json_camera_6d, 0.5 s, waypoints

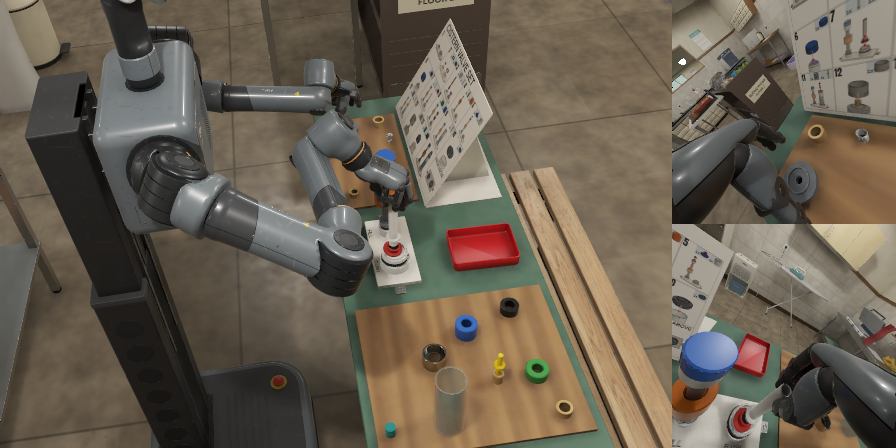R 118 -46 1610, 10 69 71, 97 9 -22, 9, tips 17 34 123, 25 62 125, 6 57 123, -14 43 56. L 29 -296 2070, 8 71 71, -39 67 -63, 96, tips 17 13 122, 29 -106 123, 6 -107 124, -13 -41 67. Base. Camera 1310, -8 -71 -70
{"right": {"position": [0.118, -0.046, 1.610], "rotation": [0.222, -0.716, 0.662, 0.970, 0.093, -0.225], "gripper": 0.009, "thumb": [0.017, 0.034, 0.123], "index": [0.025, 0.062, 0.125], "middle": [0.006, 0.057, 0.123], "ring": [-0.014, 0.043, 0.056]}, "left": {"position": [0.029, -0.296, 2.070], "rotation": [0.917, 0.228, -0.327, -0.391, 0.672, -0.629], "gripper": 0.096, "thumb": [0.017, 0.013, 0.122], "index": [0.029, -0.106, 0.123], "middle": [0.006, -0.107, 0.124], "ring": [-0.013, -0.041, 0.067]}, "base": [0.000, 0.000, 0.000]}

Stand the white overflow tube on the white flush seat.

{"right": {"position": [0.120, -0.032, 1.623], "rotation": [0.221, -0.724, 0.653, 0.969, 0.088, -0.230], "gripper": 0.000, "thumb": [0.019, 0.045, 0.119], "index": [0.024, 0.052, 0.122], "middle": [0.006, 0.055, 0.122], "ring": [-0.013, 0.043, 0.056]}, "left": {"position": [0.029, -0.296, 2.070], "rotation": [0.917, 0.228, -0.327, -0.391, 0.672, -0.629], "gripper": 0.096, "thumb": [0.017, 0.013, 0.122], "index": [0.029, -0.106, 0.123], "middle": [0.006, -0.108, 0.124], "ring": [-0.013, -0.041, 0.067]}, "base": [0.000, 0.000, 0.000]}
